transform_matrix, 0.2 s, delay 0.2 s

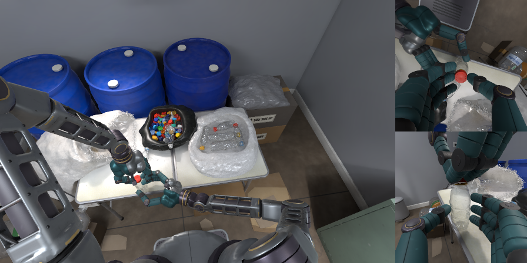R 521 225 83, 45 88 -12, 89 -45 0, 57, tips 0 -44 232, 37 39 234, 0 41 234, -37 39 234. L 524 243 195, 0 0 -100, -31 95 1, 34, tips 0 32 231, 37 -25 234, 0 -31 235, -37 -25 234. Camera 48 -10 1222, 57 -9 -81, -15 -99 0
right matrix: 0.058 0.891 0.450 0.521 0.110 -0.454 0.884 0.225 0.992 -0.002 -0.124 0.083; gripper: 0.057; thumb: 0.000 -0.044 0.232; index: 0.037 0.039 0.234; middle: 0.000 0.041 0.234; ring: -0.037 0.039 0.234
left matrix: -0.952 -0.306 -0.004 0.524 -0.306 0.952 0.005 0.243 0.002 0.006 -1.000 0.195; gripper: 0.034; thumb: 0.000 0.032 0.231; index: 0.037 -0.025 0.234; middle: 0.000 -0.031 0.235; ring: -0.037 -0.025 0.234

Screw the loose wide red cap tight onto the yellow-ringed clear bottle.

right matrix: 0.055 0.892 0.449 0.521 0.108 -0.452 0.886 0.226 0.993 0.000 -0.121 0.083; gripper: 0.042; thumb: 0.000 -0.032 0.229; index: 0.037 0.032 0.232; middle: 0.000 0.034 0.233; ring: -0.037 0.033 0.233
left matrix: -0.856 0.516 -0.001 0.525 0.516 0.856 0.003 0.243 0.002 0.002 -1.000 0.193; gripper: 0.020; thumb: 0.000 0.027 0.230; index: 0.037 -0.026 0.234; middle: 0.000 -0.024 0.233; ring: -0.037 -0.026 0.234
